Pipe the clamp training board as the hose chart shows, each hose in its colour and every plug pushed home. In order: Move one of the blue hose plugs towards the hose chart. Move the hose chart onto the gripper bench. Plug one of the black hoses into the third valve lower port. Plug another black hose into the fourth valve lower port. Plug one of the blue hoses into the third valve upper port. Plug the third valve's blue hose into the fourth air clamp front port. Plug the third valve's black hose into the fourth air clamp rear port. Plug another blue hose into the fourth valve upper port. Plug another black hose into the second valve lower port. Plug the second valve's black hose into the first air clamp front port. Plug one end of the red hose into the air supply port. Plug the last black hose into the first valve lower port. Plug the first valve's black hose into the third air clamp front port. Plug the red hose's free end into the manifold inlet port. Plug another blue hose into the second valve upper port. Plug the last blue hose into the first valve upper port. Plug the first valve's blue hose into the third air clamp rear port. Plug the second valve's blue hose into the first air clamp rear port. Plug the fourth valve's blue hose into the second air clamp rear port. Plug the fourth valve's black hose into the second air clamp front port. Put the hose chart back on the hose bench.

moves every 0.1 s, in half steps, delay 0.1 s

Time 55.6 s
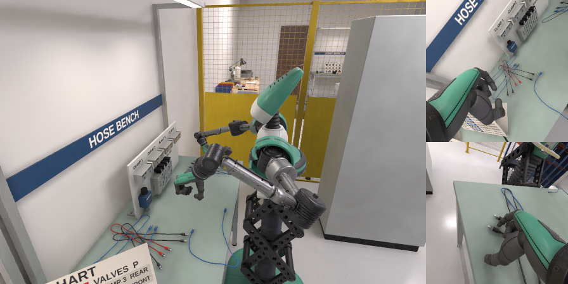C524 R500723659517598511558499418049t515503624i515591625m506543574r490540566l478539560e540647632 L480630419499600499580500439010t517471607i518435608m506456574r490460566l479461560e569625396

R504508497t499505496i500496496
R504510497t500515500i501488501m500500499r500500498l501500499
R507514496t501529497i502476499m500500497r500500497l501500497
R509520494t501531496i502473496r500500497
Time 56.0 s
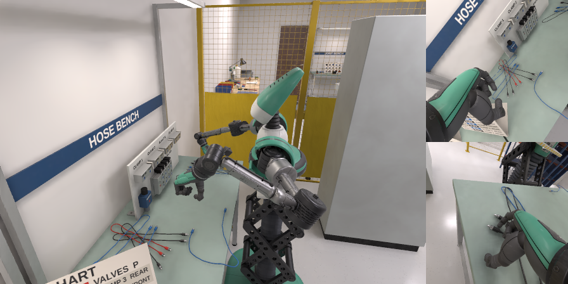C524 R500723659517598512558500418041t516507623i515585624m506544574r490540565l479539559e541647633 L480630419499600499580500439010t517471607i518435608m506456574r490460566l479461560e569625396

R508528498t502532492i503468491m500500497r500500497l501500497
R508528500t501521494i502484494m500500497r500500497l501500497
R506524501t500512496i502493495m500500497r500500497
Rt501513493i503488490
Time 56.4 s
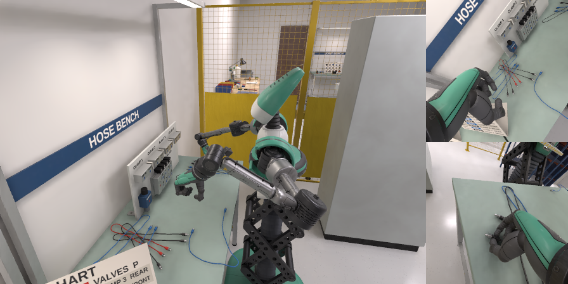C524 R500725658516598512558501418000t520535617i517557618m506544570r490540561l479539555e541648633 L480631419499600500580500439010t517471607i518435608m506456574r490460566l479461560e569625396

Rt500504498i501495497m500500501r500500501l500500501
Rt499498501i499500502m500500502
R506516501t499497502i499501503
Rt500497502i499502502
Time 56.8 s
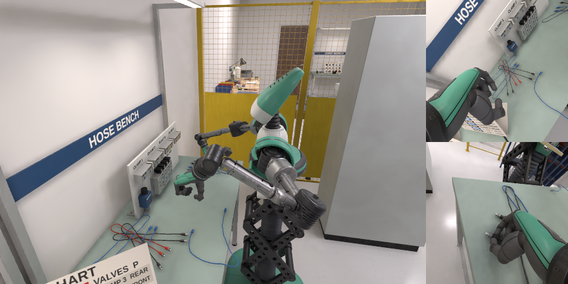C524 R500725658517598512558500418000t520535615i518557616m506543570r490540562l479539556e540648633 L480631419499600500580500439010t517471607i518435608m506456574r490460566l479461560e569625396

Rt501496502i499504502
Rt500497499i499505500m500500501r500500502l500500501
Rt499495495i499508495m500500502l500500502
Rt499491494i499513493m500500502r500500502l500500503
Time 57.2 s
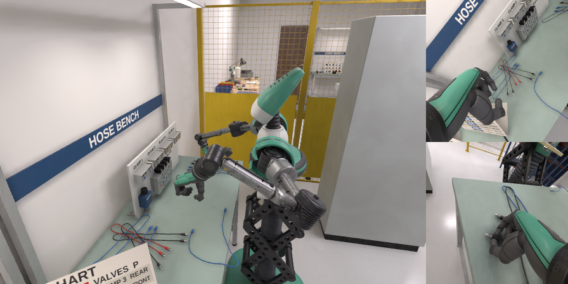C524 R501726658517598512558500419002t520533613i518557615m506543571r490540563l479539556e540648632 L480631418499600500580500439010t517471607i518435608m506456574r490460566l479461560e569625396

Rt498491493i499512492m500500502r500500502l500500502
Ri500509494m500500502l500500502
Rt498497497i500501498
Rt499503499i500496502r500500501
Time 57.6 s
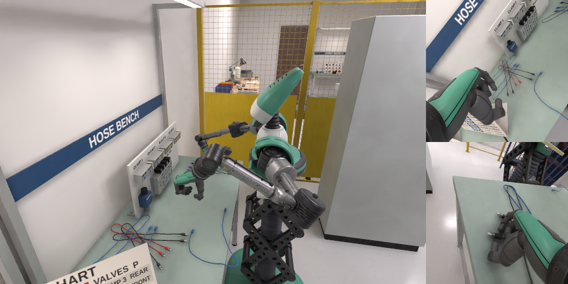C524 R501727659517598512558499418017t518524605i517571605m506543574r490540565l479539559e540649632 L480630419499600499580500439010t517471607i518435608m506456574r490460566l479461560e569625396

Rt500504501i500495503
Rt500504501
Ri500498500
Rt500501500
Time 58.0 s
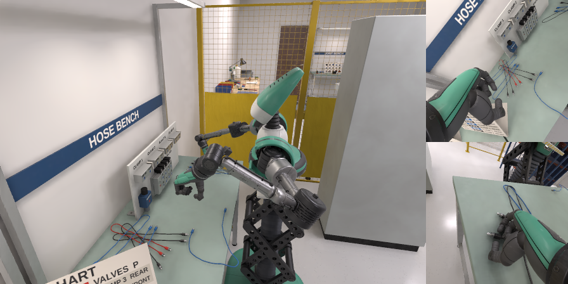C524 R501727658517598512558499418011t517528605i517566608m506543574r490540566l479539560e540649632 L480630419499600499580500439010t517471607i518435608m506456574r490460566l479461560e569625396

Rt500500501
hold
hold
hold
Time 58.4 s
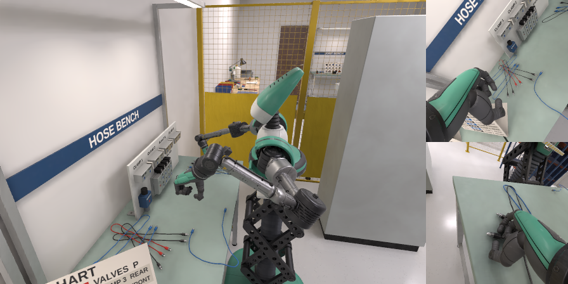C524 R501727658517598512558499419010t517529606i517565608m506543574r490540566l479539560e540649632 L480630419499600499580500439010t517471607i518435608m506456574r490460566l479461560e569625396

hold
hold
R500500500500498500500
R500500500500488500500
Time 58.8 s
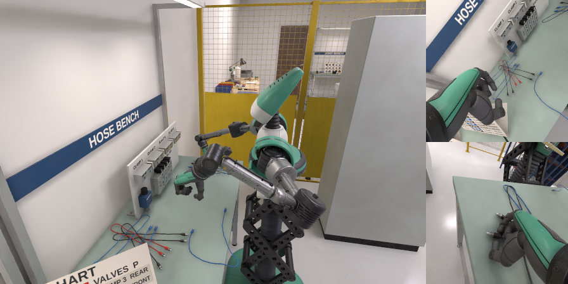C524 R501727658517598512558499419010t517529606i517565608m506543574r490540566l479539560e540649632 L480630419499600499580500439010t517471607i518435608m506456574r490460566l479461560e569625396

R502500502500476500500
R502502502500470502500
R502502502500472500500
R500502502500482500500
